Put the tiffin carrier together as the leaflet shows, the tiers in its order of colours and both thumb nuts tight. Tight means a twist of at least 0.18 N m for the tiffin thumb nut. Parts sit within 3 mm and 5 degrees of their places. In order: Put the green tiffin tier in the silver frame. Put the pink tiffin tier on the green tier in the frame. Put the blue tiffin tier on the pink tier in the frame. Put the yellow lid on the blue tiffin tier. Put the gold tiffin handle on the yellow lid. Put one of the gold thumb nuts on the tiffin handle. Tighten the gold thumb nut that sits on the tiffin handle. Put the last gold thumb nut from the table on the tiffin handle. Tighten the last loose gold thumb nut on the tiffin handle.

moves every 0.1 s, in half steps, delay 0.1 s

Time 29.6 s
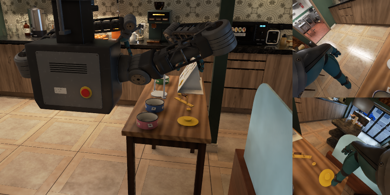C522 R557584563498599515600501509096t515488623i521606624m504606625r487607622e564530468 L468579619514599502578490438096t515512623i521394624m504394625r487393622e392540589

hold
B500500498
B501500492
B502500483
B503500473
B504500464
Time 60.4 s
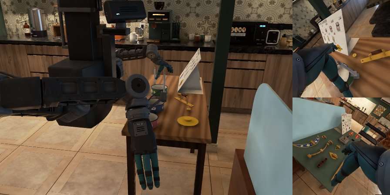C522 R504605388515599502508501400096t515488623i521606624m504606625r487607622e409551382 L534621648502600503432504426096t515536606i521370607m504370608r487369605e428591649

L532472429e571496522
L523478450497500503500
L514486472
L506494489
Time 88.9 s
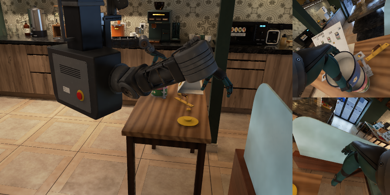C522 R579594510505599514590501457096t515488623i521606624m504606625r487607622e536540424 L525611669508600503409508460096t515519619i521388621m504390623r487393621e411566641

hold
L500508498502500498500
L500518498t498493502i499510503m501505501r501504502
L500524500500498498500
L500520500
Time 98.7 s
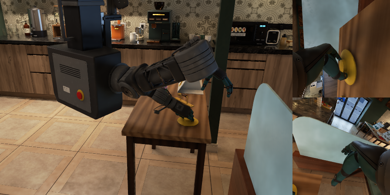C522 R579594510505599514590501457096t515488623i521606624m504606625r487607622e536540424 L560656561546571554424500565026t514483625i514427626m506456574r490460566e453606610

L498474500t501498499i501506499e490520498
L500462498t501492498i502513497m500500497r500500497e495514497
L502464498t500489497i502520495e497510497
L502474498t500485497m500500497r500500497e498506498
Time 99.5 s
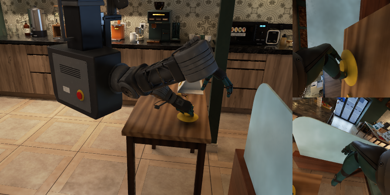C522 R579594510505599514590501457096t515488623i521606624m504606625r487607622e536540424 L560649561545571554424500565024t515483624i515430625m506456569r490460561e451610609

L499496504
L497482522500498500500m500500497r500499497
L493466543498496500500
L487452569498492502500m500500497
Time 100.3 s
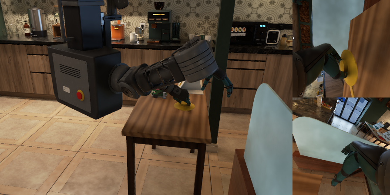C522 R579594510505599514590501457096t515488623i521606624m504606625r487607622e536540424 L555634584540573556419501558025t515483624i515430625m506455563r490458556e442602622

L476440599500486502500e460458544
L475440597500486502500
L471438596498486502500
L471438596498486502500
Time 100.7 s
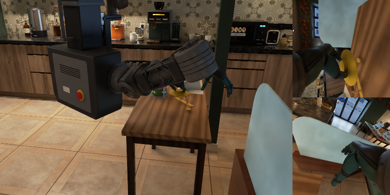C522 R579594510505599514590501457096t515488623i521606624m504606625r487607622e536540424 L550623601535573559414500551025t515483624i515430625m506455563r490458556e434595631

L471438596500484500500
L474440599500484500500
L474444601500484502500
L472444602500484502500
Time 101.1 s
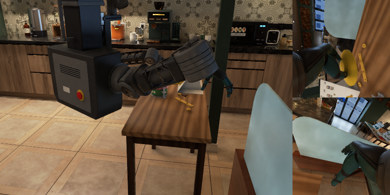C522 R579594510505599514590501457096t515488623i521606624m504606625r487607622e536540424 L543610624527574562409500541025t515483624i515430625m506455563r490458556e426589636

L471442598502486500500e465462519
L465444597502486500500
L461446596502486500500
L461450594500486500500
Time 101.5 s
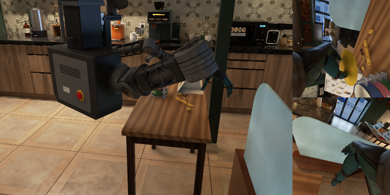C522 R579594510505599514590501457096t515488623i521606624m504606625r487607622e536540424 L537600641522574564405499532025t515483624i515430625m506455563r490458556e419582639

L465454593502486500500
L464476599502486500500
L462506598502488500500
L467548577502490500500
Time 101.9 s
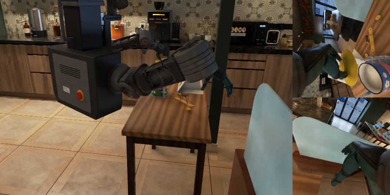C522 R579594510505599514590501457096t515488623i521606624m504606625r487607622e536540424 L529593661515573567403499523025t515483624i515430625m506455563r490458556e412581641

L480574543502492500500
L491582514500494500500e482530500
L495568503500496498500t500483496m500499499r500499499
L496554501
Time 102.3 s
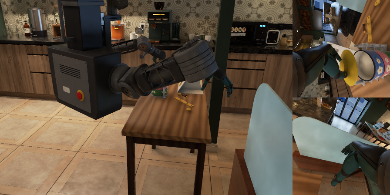C522 R579594510505599514590501457096t515488623i521606624m504606625r487607622e536540424 L525608669512573568402499518025t515483624i515430625m506455563r490458556e408586641

L498542500
L500524500
hold
hold
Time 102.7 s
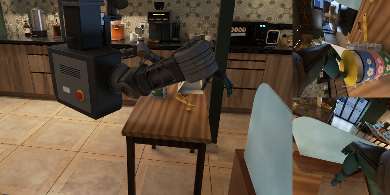C522 R579594510505599514590501457096t515488623i521606624m504606625r487607622e536540424 L525614669512572568402499518025t515483624i515430625m506454562r490457555e407589641

hold
L502502500498500500500
L503506503
L503512503498500500500
L502516500
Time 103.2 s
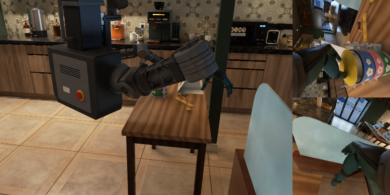C522 R579594510505599514590501457096t515488623i521606624m504606625r487607622e536540424 L525615670512573567402500518025t515483624i515430625m506454562r490457555e408590641

L500518498
L498518498
L498516502
L500512502
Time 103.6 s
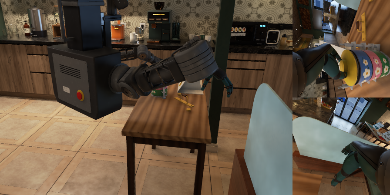C522 R579594510505599514590501457096t515488623i521606624m504606625r487607622e536540424 L525618669512573567402500518025t515483624i515430625m506454562r490457555e407591641

L500506502
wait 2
L500502500t500491499i501508499
Lt500501500i500501500
Lt500502500i500498500
Lt500504500i500496500
Lt500509500i500487500m500501503r500501503
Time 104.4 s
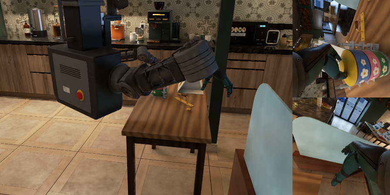C522 R579594510505599514590501457096t515488623i521606624m504606625r487607622e536540424 L525619670512573567402500518029t514485624i515428625m506454562r490457555e407592641

Lt501519500i501477500m500502507r500502506
L500500500t501514500i502475499m500502507r500503507
Lt500507500i501485499m500501507r500502506
Lt500499500i500499500m500500505r500501505
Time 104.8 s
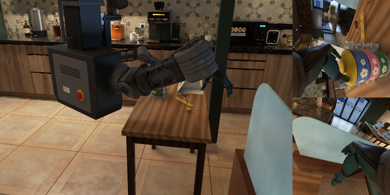C522 R579594510505599514590501457096t515488623i521606624m504606625r487607622e536540424 L525620670512573567402500518056t515501624i516402625m506457570r490460562e407592641

Li499505500m500500504
Lt500498500
L502498500i500503500
L502484500
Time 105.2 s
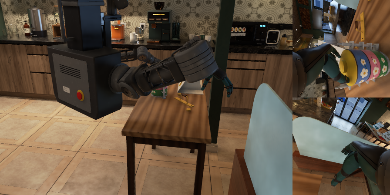C522 R579594510505599514590501457096t515488623i521606624m504606625r487607622e536540424 L525619670512573567402500518051t515498624i515408625m506457574r490460566e407592641

L502458498498500498500
L510434492494498490500
L522424482486496479500
L537434471480494469500e513494499
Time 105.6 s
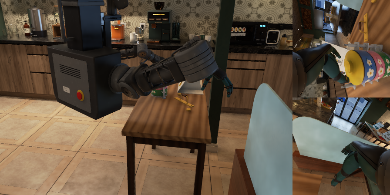C522 R579594510505599514590501457096t515488623i521606624m504606625r487607622e536540424 L528608668516575564402508516051t515498624i515408625m506457574r490460566e408589641

L548458466477494464500e517508496
L554480460477494466500
L553494456477494466500
L551500454477492466500
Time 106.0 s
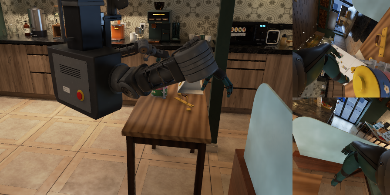C522 R579594510505599514590501457096t515488623i521606624m504606625r487607622e536540424 L538602660532579552406533509051t515498624i515408625m506457574r490460566e413592640

L551508454474492468500
L551518454474490470500
L552530450473486474500
L553546444470482479500
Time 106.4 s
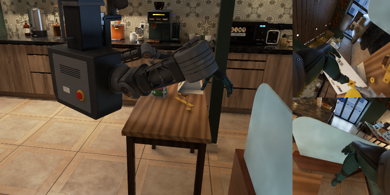C522 R579594510505599514590501457096t515488623i521606624m504606625r487607622e536540424 L549606650545580540415552494051t515498624i515408625m506457574r490460566e419603635

L556560439468480485500
L554574440471476492500
L551586444474474498500e560548441
L541594454475474501500e549540445
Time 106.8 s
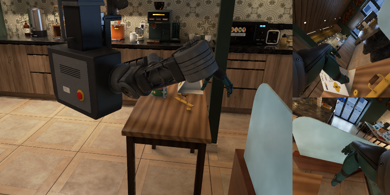C522 R579594510505599514590501457096t515488623i521606624m504606625r487607622e536540424 L559618639546583531421554472051t515498624i515408625m506457574r490460566e431615624

L526594467479478502500
L510582482485484501500
L503562495
L502536502498498500500
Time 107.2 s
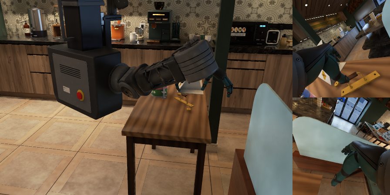C522 R579594510505599514590501457096t515488623i521606624m504606625r487607622e536540424 L564637632541587525425549455051t515498624i515408625m506457574r490460566e435621616

hold
L500504500
hold
hold
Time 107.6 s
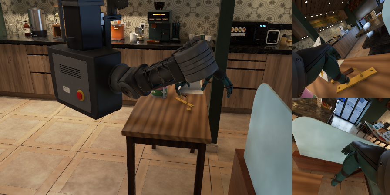C522 R579594510505599514590501457096t515488623i521606624m504606625r487607622e536540424 L564639633541587525425549455051t515498624i515408625m506457574r490460566e435622615

hold
Lt500501500i501498500m500500504
Lt500506500i503493500m499498521
Lt500511500i506492501m499477543
Lt500512499i506491500m500445546
Li506493499m501446530
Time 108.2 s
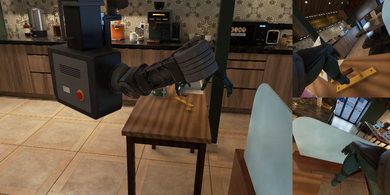C522 R579594510505599514590501457096t515488623i521606624m504606625r487607622e536540424 L564639633541587525425549455076t515509624i521399626m505437616r490460566e435622615

Lm501462510
Lm501481499
Lm500491499
L500502500t500495501i500506501m500505499
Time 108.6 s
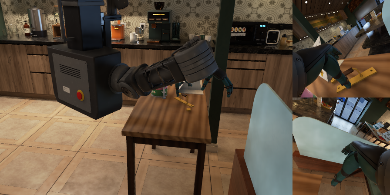C522 R579594510505599514590501457096t515488623i521606624m504606625r487607622e536540424 L564639633541587525425549455096t515512623i524395625m506395625r490460566e435622615

L500512500t500489501i500512501m500512500
L502524500t500485501i500511500m500512500
L504532501t500487500i500506499m500512500
L504532501t500489500i500507499m500512500
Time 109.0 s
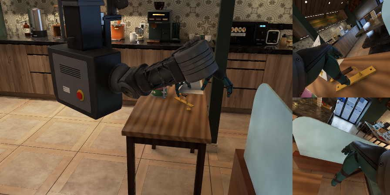C522 R579594510505599514590501457096t515488623i521606624m504606625r487607622e536540424 L564642633541587525425549455077t515499625i524408626m506407625r490460566e435623614

L502530500t500488500i500511500m500512500
L502524500t500489500i500511500m500510500
L502514500t500496500i500510500m500505500
Lt500497500i500505500m500504500
